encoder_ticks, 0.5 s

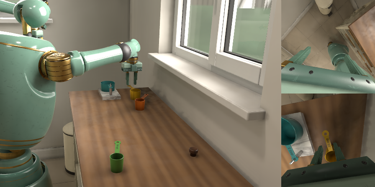R joints 113 16 -103 51 -109 103 -55, 677 -159 81, 0 1 -100, 84 -54 0, 34. L joints 21 135 14 129 164 -91 63, 366 303 246, 0 0 -100, 0 -100 0, 110. Torso joints 189. Base. Camera -610 -1194 541, 76 57 -30, 61 -79 3
3331,2228,871,2634,807,3215,1422,34,2283,3585,2210,3514,3913,1017,2770,110,189,0,0,2048

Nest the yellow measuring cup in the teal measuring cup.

3328,2229,869,2636,808,3209,1393,34,2283,3585,2210,3513,3913,1017,2770,110,189,0,0,2048
